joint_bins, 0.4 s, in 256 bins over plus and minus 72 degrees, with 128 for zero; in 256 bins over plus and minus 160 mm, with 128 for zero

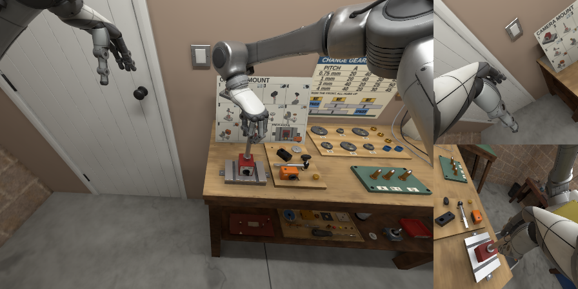R joints 116 34 -113 72 -45 108 8, 557 -77 179, -1 1 -100, -78 -62 0, 21, tips 15 32 134, 26 70 136, 6 69 135, -11 43 72. L joints 75 69 -24 119 80 -110 58, 586 293 353, 0 0 -100, -100 0 0, 104, tips 9 10 133, 25 -112 135, 7 -113 135, -11 -113 131. Torso joints 646. Base. Camera 142 6 484, 77 4 -64, 5 -100 0

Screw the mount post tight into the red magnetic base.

139 132 134 155 88 113 65 53 128 128 128 128 128 128 128 128 128 128 128 128 128 128 128 128 128 128 128 255 128 128 128 128 128 128 128 128 128 128 128 128 128 128 128 128
